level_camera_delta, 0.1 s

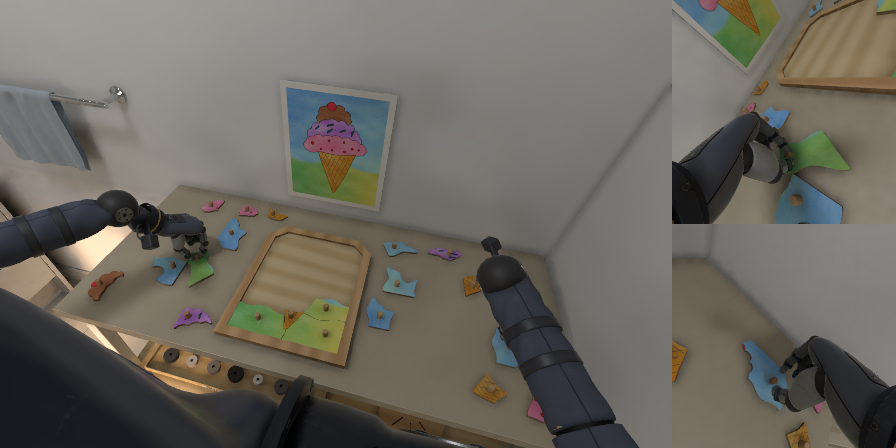R 382 608 333, 0 100 0, 100 0 -8, 11, tips 15 29 124, 15 65 126, 6 44 74, -10 40 66, -21 39 59. L -326 634 554, 0 100 0, -75 0 -66, 0, tips 16 -36 124, 18 -56 126, 6 -45 63, -10 -42 56, -22 -41 52. Base. Camera 656, 2 68 73, 100 -4 0

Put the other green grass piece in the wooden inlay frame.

R500500500500500500501t500500500i500499500m500500499r500500499l500500499 L500492500t504478491i502522490m500500500r500500500l500500500 B500500500
